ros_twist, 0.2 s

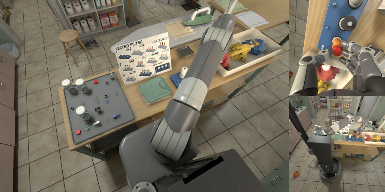R 476 -624 155, 1 -1 -100, 95 33 1, 27, tips 0 -25 175, 30 20 177, 0 26 178, -30 20 177. Base. Head -26 60. Camera 0 127 895, 45 -22 -87, -44 -90 0

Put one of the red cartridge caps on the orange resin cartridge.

twist: {linear: {x: 0.002, y: 0.003, z: -0.030}, angular: {x: 0.00, y: 0.00, z: 0.00}}
gripper: {position: 0.013}
thumb: {thumb_x: 0.000, thumb_y: 0.000, thumb_z: 0.000}
index: {index_x: 0.000, index_y: 0.000, index_z: 0.000}
middle: {middle_x: 0.000, middle_y: 0.000, middle_z: 0.000}
ring: {ring_x: 0.000, ring_y: 0.000, ring_z: 0.000}
cmd_vel: {linear: {x: 0.000, y: 0.000}, angular: {z: 0.00}}
head: {pan: 0.00, tilt: 0.00}
